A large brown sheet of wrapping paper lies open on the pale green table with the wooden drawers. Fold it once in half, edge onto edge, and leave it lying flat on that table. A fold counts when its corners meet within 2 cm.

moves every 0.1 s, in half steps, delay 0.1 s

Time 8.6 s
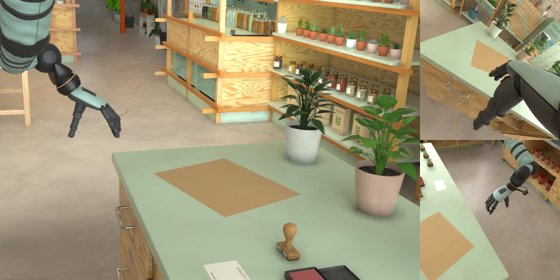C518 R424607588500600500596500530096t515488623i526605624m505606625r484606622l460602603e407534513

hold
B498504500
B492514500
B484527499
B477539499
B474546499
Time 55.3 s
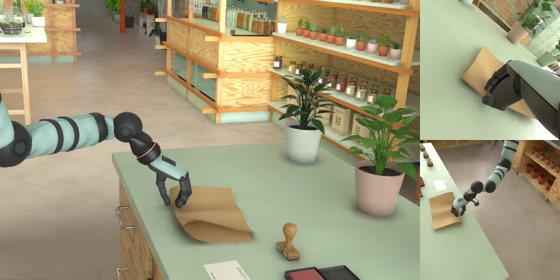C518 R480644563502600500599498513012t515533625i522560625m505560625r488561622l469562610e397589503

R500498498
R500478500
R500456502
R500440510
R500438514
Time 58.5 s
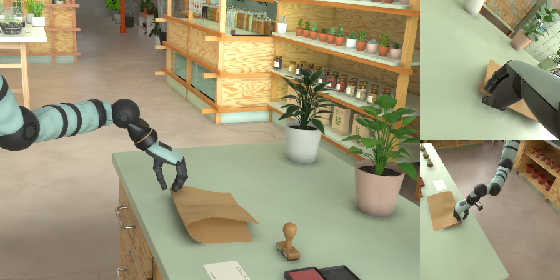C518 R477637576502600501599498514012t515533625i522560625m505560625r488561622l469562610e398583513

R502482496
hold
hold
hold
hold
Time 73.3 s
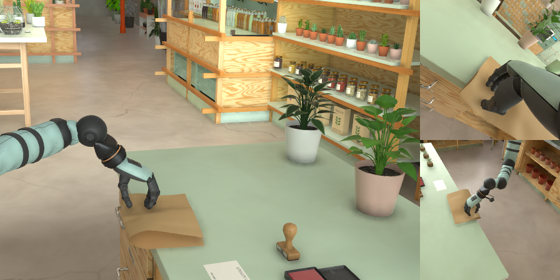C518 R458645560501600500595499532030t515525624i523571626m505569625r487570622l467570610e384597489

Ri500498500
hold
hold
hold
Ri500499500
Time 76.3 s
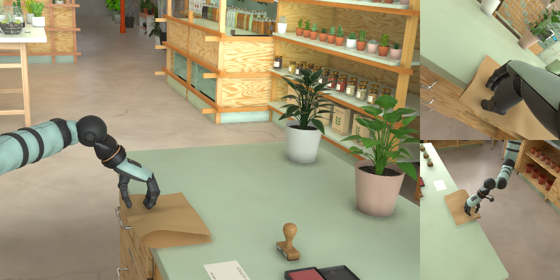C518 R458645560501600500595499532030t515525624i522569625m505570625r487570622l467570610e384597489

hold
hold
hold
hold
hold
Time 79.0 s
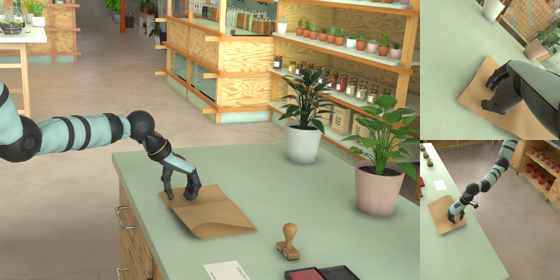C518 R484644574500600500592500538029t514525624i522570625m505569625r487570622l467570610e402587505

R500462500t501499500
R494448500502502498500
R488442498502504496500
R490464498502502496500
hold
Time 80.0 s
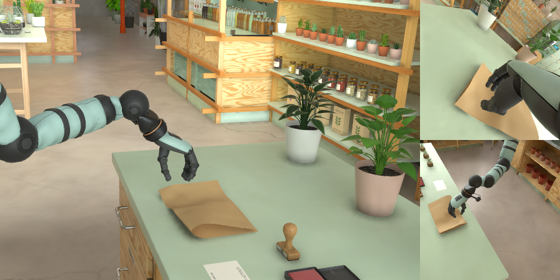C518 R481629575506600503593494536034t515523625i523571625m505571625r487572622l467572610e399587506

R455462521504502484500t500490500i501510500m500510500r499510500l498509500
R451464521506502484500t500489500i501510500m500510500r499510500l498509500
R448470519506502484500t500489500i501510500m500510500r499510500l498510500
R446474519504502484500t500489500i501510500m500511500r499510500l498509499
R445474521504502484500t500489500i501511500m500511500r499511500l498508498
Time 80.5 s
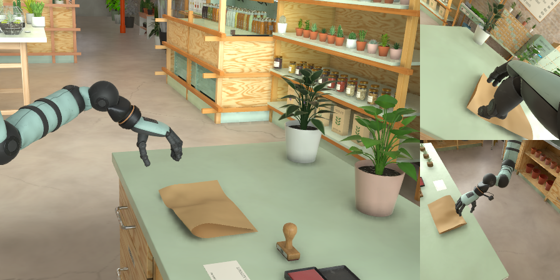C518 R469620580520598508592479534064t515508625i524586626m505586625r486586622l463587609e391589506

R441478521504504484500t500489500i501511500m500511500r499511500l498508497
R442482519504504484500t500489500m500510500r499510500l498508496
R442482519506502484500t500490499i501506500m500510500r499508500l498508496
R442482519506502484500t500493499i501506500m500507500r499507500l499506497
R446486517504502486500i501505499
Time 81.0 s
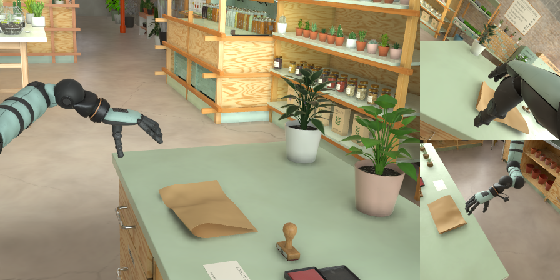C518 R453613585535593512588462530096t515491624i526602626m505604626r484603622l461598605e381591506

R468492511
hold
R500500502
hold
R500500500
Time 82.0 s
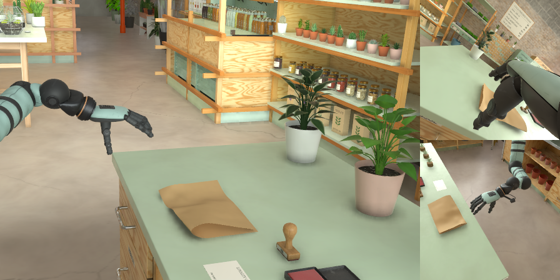C518 R448612588540591513586458529096t515488623i526605625m505606626r484606622l460602603e377591507

hold
hold
hold
hold
hold
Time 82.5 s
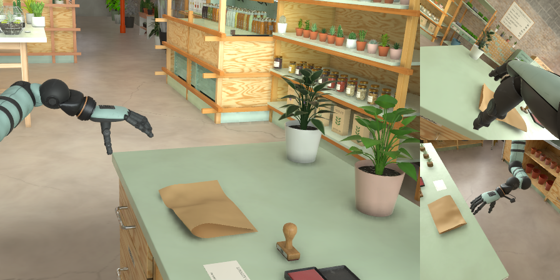C518 R448612588540591513586458529096t515488623i526605625m505606626r484606622l460602603e377591507

done
